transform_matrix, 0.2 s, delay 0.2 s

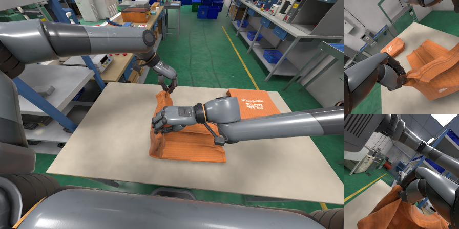R 325 66 256, -4 57 -82, -7 82 57, 0, tips 17 43 121, 25 58 125, 6 59 125, -13 51 121. L 562 66 243, 0 0 -100, -1 100 0, 0, tips 17 -43 121, 24 -57 124, 6 -54 124, -13 -51 121. Base. Head 5 52. Camera 125 7 611, 61 5 -79, 9 -100 0
right matrix: -0.996 -0.075 -0.044 0.325 -0.086 0.817 0.570 0.066 -0.007 0.572 -0.820 0.256; gripper: 0.000; thumb: 0.017 0.043 0.121; index: 0.025 0.058 0.125; middle: 0.006 0.059 0.125; ring: -0.013 0.051 0.121
left matrix: -1.000 -0.012 -0.005 0.562 -0.012 1.000 0.003 0.066 0.005 0.003 -1.000 0.243; gripper: 0.000; thumb: 0.017 -0.043 0.121; index: 0.024 -0.057 0.124; middle: 0.006 -0.054 0.124; ring: -0.013 -0.051 0.121
base: 0.000 0.000 0.000
head: 0.088 0.909

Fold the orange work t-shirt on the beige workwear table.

right matrix: -0.998 -0.058 -0.033 0.327 -0.066 0.815 0.576 -0.006 -0.007 0.577 -0.817 0.225; thumb: 0.020 0.064 0.111; index: 0.023 0.040 0.117; middle: 0.006 0.049 0.121
left matrix: -1.000 -0.012 -0.003 0.560 -0.012 1.000 0.001 0.000 0.003 0.001 -1.000 0.215; thumb: 0.020 -0.063 0.111; index: 0.023 -0.042 0.118; middle: 0.006 -0.047 0.120
base: 0.000 0.000 -0.001
head: 0.086 0.908
